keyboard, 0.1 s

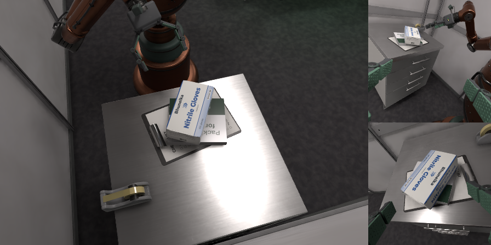R -66 645 577, 45 63 -63, -86 12 -49, 138. L 250 561 1073, -54 33 -77, -82 -4 56, 138. Camera 839, -1 88 47, 100 1 0

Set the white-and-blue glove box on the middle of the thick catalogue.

R> d9 f4 s8 i1 e4 j1
